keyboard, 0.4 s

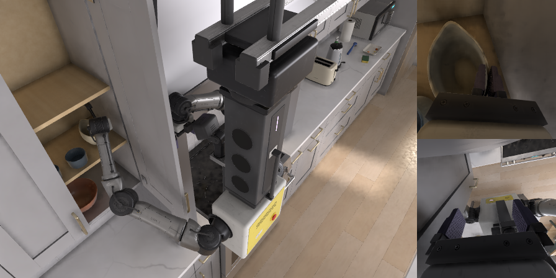R -145 941 950, 0 100 0, 65 0 76, 94. L -539 1005 1094, -31 67 67, 91 0 41, 9. Base. Camera 1892, -3 71 70, 100 4 0

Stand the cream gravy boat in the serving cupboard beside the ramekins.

L> z31
